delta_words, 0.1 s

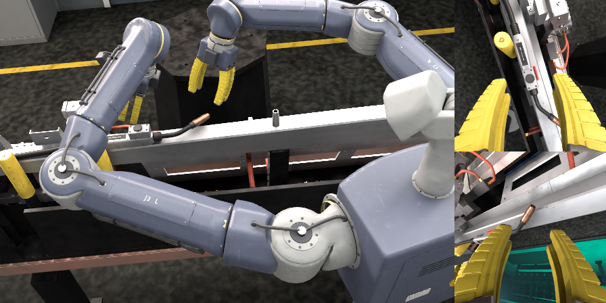R -103 830 965, -29 94 -19, 85 17 -50, 61. L -296 799 896, -35 93 14, 13 -10 99, 73. Camera 2008, -4 74 67, 100 6 0

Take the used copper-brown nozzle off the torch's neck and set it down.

R left 12 down 17 away 1 tipnear 1 cw 14 tipright 8 close 7 L left 2 down 22 away 3 tipnear 5 ccw 9 tipright 1 close 4
